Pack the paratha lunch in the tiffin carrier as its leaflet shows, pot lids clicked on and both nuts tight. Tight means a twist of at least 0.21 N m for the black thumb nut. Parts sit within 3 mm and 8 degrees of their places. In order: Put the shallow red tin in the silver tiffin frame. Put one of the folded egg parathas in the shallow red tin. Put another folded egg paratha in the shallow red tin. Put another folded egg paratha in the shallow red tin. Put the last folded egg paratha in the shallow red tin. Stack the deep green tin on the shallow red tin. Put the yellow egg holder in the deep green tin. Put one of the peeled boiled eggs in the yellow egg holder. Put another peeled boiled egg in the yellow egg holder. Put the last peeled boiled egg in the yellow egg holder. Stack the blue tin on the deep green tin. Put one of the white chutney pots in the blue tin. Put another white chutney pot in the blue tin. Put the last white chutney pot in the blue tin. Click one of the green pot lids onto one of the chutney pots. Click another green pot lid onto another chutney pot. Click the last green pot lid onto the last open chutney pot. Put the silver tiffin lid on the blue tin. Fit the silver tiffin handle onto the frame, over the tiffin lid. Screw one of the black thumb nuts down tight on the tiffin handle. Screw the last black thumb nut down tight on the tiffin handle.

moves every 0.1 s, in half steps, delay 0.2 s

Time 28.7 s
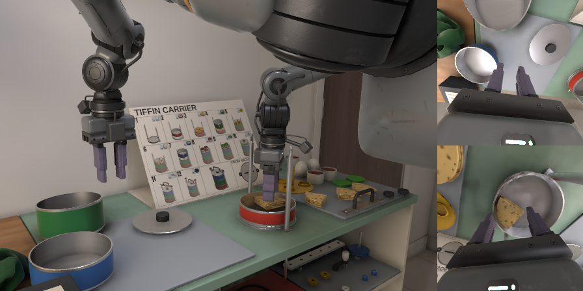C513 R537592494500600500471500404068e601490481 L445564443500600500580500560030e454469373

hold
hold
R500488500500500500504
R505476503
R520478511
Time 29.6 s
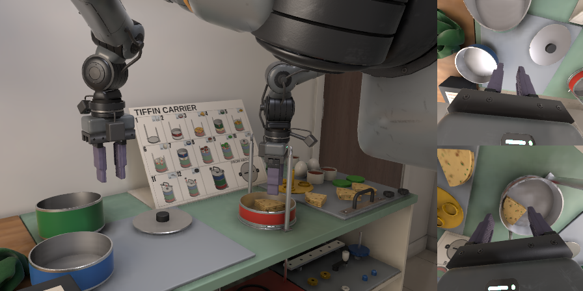C513 R543588497500600500471500404072e609487482 L445564443500600500580499560030e454469373

R581494541500506500500
R587500540500514500500
R587504540500522500500
R585504540500526500500
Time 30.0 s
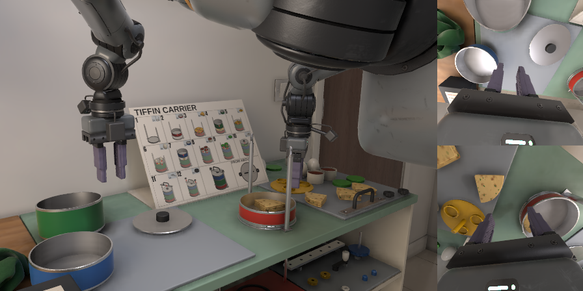C513 R560586506499600500467500405071e624485483 L445564443500600500580499560030e454469373

R583502540500528500500
R585500540500530498500e551496490
R585500540500530498500
R585502542500530500500
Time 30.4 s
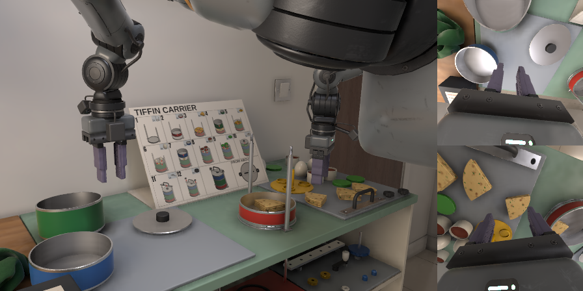C513 R579587515499600500449499414071e638486481 L445564443500600500580499560030e454469373

R587504542500530500500
R585504542500530500500
R581506539500528500500
R567520531500522500500
